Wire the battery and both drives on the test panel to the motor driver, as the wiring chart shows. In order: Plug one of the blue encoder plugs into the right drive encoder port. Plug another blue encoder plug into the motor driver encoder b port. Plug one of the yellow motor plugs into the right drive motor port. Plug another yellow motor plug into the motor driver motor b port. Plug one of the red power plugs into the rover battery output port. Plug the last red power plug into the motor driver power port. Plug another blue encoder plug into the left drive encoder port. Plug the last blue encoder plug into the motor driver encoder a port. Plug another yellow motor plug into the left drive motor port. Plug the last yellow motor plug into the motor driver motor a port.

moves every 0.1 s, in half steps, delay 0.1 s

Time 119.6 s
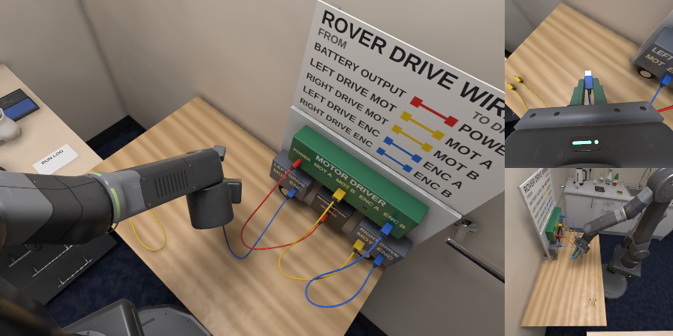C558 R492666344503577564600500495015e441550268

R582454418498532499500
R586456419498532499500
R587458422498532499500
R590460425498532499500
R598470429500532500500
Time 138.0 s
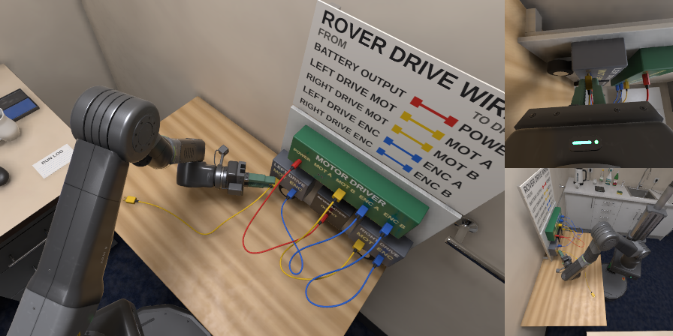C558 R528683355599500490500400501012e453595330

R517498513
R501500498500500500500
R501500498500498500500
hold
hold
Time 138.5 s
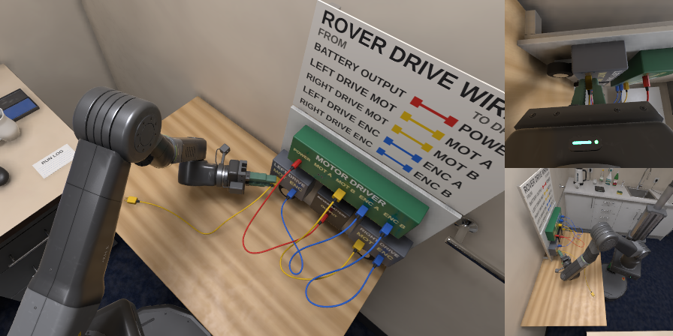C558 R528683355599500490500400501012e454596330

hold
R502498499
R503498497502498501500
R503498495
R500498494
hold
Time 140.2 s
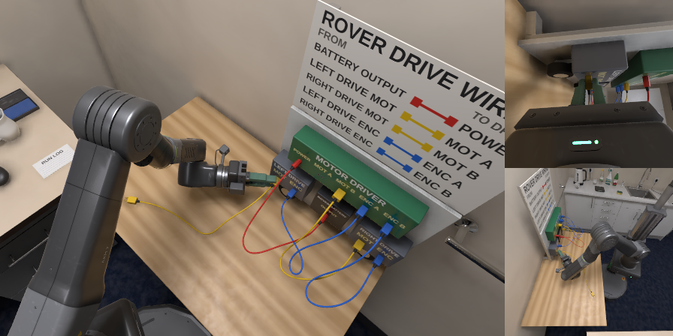C558 R528683355600500491500400500029e453595329

R496498499
R486498498
R472498497
R450500495499498502500
R431502494494490509500
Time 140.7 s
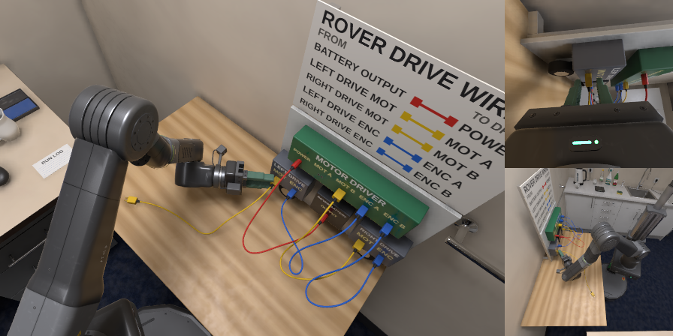C558 R526683355600500491500400500029e452595330

R422504491488472522500
R418506489484456537500
R418508490486448546500
R418510497489446551505
R415510500490446553500
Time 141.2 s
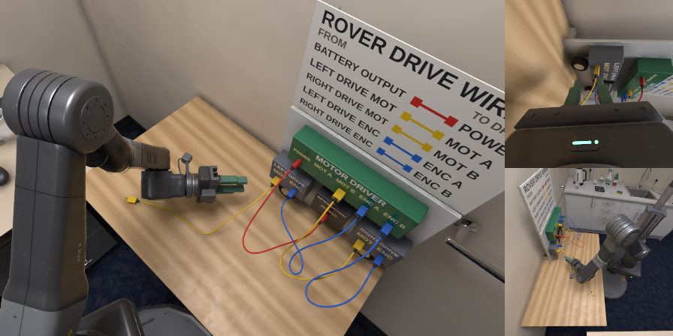C558 R505685353595525519522403514029e439579321

R406508502492446554500
R400508502492446554500
R398508504493446556500
R396506501494452561500
R393504498494458562500
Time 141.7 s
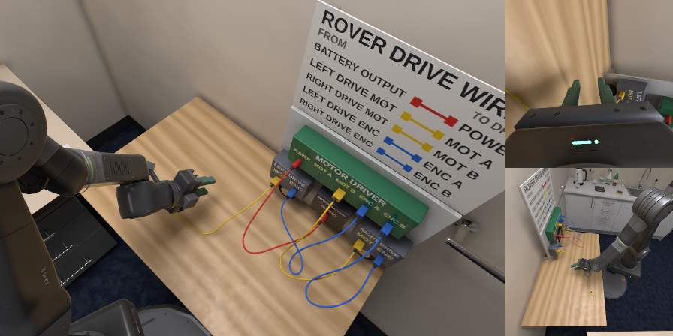C558 R479688354552566554552425541034e434559297

R393500498494462562500
R393500498492460562500
R395498497486454558500
R398502494482446551500
R403510493479442548500
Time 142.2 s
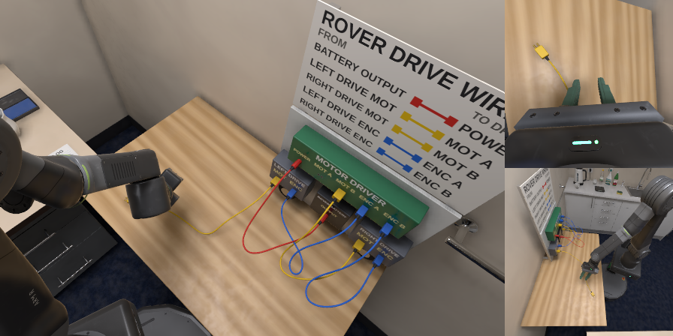C558 R450689353487583555562464570034e436555287

R411520493478444544500
R425536494478454536500
R440546499481466524500
R465542501488482513500
R483528502
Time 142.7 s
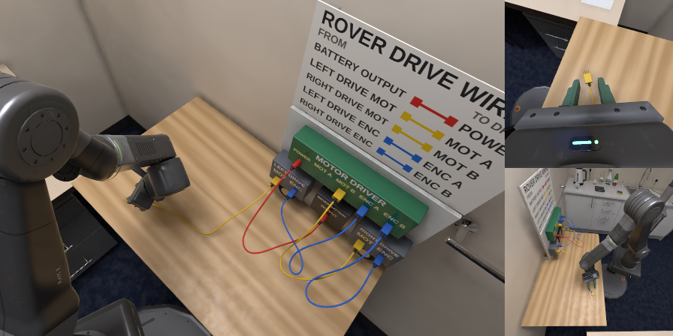C558 R428696350441578521531498595034e441565304

R496514501
hold
R500500500
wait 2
R499500498
R500506500500494500500
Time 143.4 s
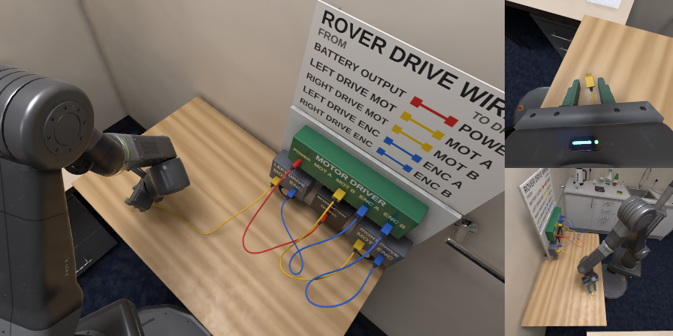C558 R426700351438577518529500596034e441569309

R499512502500488500500
R495522503500482500500
R491528502502480499500
R489528501
R492522500500496500500
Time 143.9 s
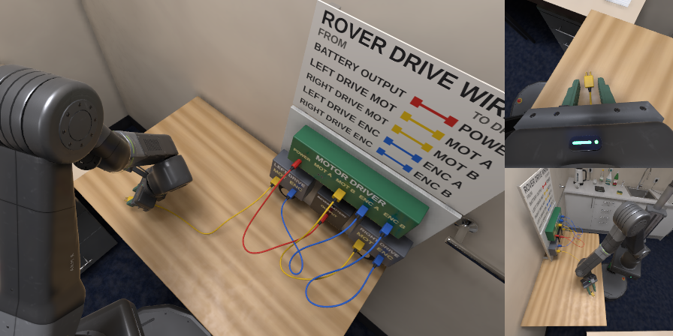C558 R425705352437577511517500598034e442573314

R494516498
R496508499
hold
hold
R499498498500500500466
R499500498
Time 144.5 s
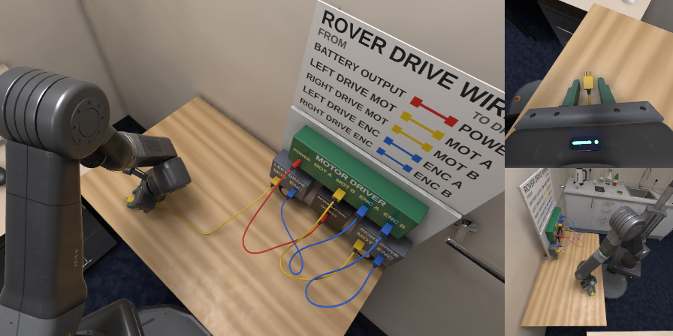C558 R424709352436577510516500599034e442576317

hold
hold
hold
hold
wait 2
R502488499
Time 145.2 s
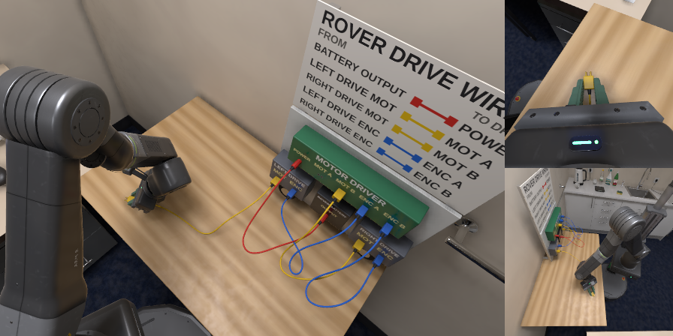C558 R424709352436577510515500599019e442576318

R509472496
R520450493500504500500
R534430490500508500500
R551416489502524501500
R568410487500544500500
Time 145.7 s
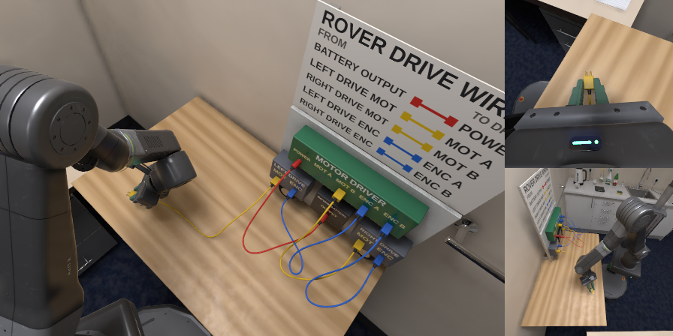C558 R432694351438577516525500597019e443566305

R579410482500558500500
R586414481500564500500
R594422480500566500500
R599428477500566500500
R604436474500566500500
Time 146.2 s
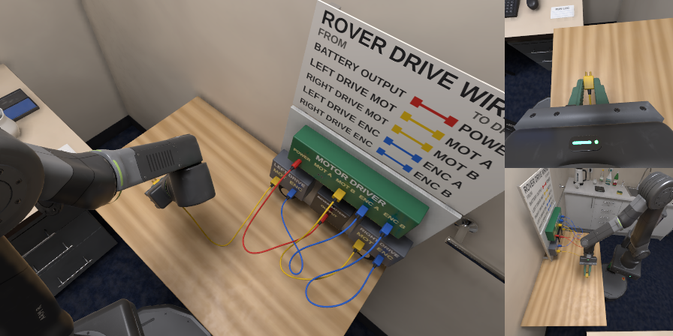C558 R454674346454576545570500571019e443554282

R609442473501566498500
R613448472499566498500
R614450468498566499500
R615452466500568500500
R616456467501568498500
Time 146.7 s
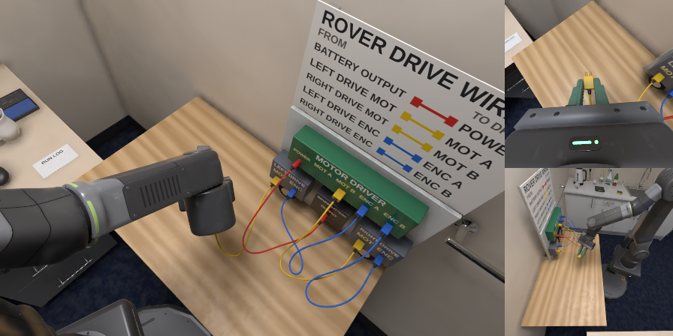C558 R487658338493576564599501510019e436547261

R619460465499568498500
R622468462499566498500
R622480460499566498500
R622490462501566498500
R618498476501556498500
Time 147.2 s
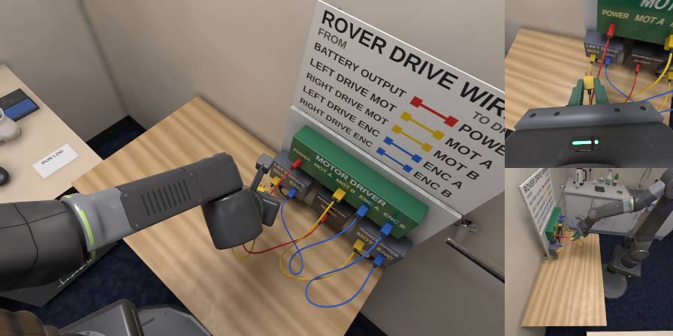C558 R520650327531577556587501450019e437547259

R608504492499544498500
R585504514499526498500
R560502531499510498500
R535502530
R519500522500500500500
